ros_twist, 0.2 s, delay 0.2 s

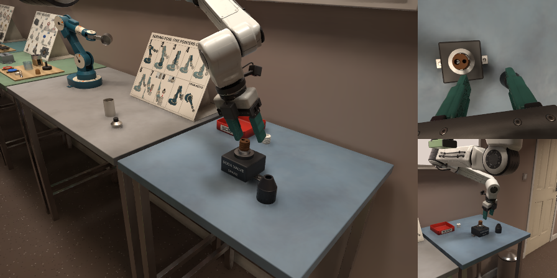R 648 -258 138, 33 -20 -92, 8 -97 24, 56. Base. Camera 65 -664 484, 65 61 -46, 69 -73 1

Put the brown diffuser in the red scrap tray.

twist: {linear: {x: 0.058, y: 0.069, z: -0.055}, angular: {x: 0.31, y: -0.60, z: -1.02}}
gripper: {position: 0.056}
cmd_vel: {linear: {x: 0.000, y: 0.000}, angular: {z: 0.00}}
